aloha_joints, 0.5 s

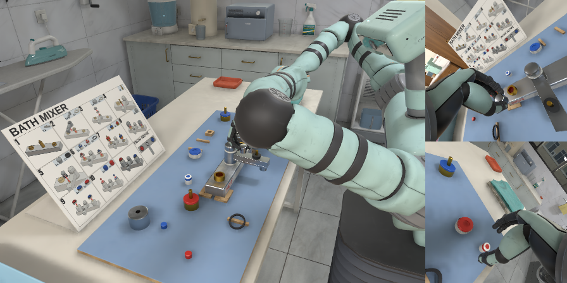R joints 137 79 -116 132 -135 119 -77, 451 -291 98, 0 0 -100, 31 -95 0, 54, tips 13 6 105, 20 72 105, 5 73 106. L joints 129 53 -85 120 120 -116 152, 486 67 159, 0 1 -100, -94 -34 -1, 13, tips 13 -26 104, 20 -51 105, 5 -53 105. Torso joints 131. Base. Camera 265 759 587, 36 -79 -50, -92 -40 -3
[2.257, 0.929, -1.487, 2.099, 2.094, -2.024, 2.647, 0.16, 0.013, -0.026, 0.104, 0.020, -0.051, 0.105, 0.005, -0.053, 0.105, 2.398, 1.385, -2.027, 2.296, -2.352, 2.080, -1.336, 0.67, 0.013, 0.006, 0.105, 0.020, 0.072, 0.105, 0.005, 0.073, 0.106, 0.131, 0.000, 0.000, 0.000]

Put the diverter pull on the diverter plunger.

[2.307, 0.706, -1.527, 2.010, 2.112, -2.004, 2.776, 0.00, 0.014, -0.042, 0.099, 0.018, -0.044, 0.102, 0.005, -0.044, 0.102, 2.395, 1.384, -2.026, 2.295, -2.352, 2.078, -1.334, 0.67, 0.013, 0.006, 0.105, 0.020, 0.072, 0.105, 0.005, 0.073, 0.106, 0.132, 0.000, 0.000, 0.000]
